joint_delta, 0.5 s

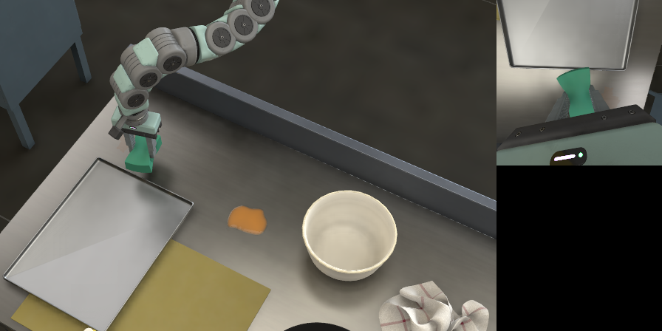R joints 54 9 -30 17 -53 -35 -48, 612 -174 72, 0 0 -100, 26 -97 0, 42. Torso joints 505. Base. Camera 1470 646 1729, -48 -28 -83, -49 87 -1

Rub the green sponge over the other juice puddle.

R403492480494463507625498 B500500500
